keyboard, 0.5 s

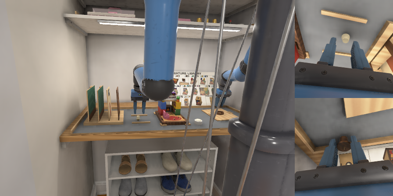R 538 289 1114, -3 97 26, -99 0 -14, 31. L -40 263 831, -4 98 17, -99 -1 -14, 36. Base. Camera 328, 1 22 98, 100 -2 0

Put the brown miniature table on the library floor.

R> a22 r41 s28 x4
